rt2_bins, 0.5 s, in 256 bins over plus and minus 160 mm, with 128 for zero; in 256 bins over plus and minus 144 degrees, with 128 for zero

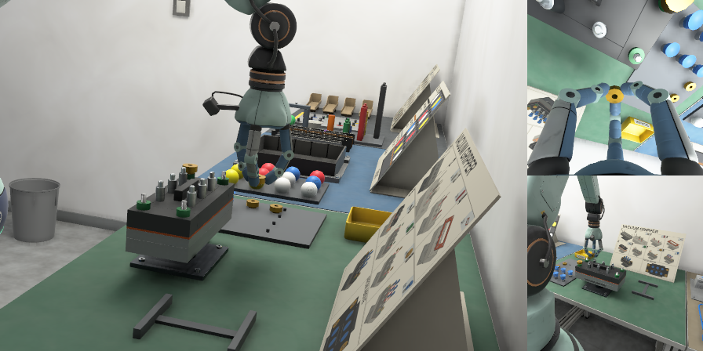R 499 50 133, 0 1 -100, 24 97 1, 20, tips 0 -18 146, 15 9 146, -16 9 146. Base. Camera 529 -1017 401, -2 97 -24, 99 4 10

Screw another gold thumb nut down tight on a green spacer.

0 86 44 154 128 128 163 245 128 128 128 128 128 128 128 128 128 128 128 128
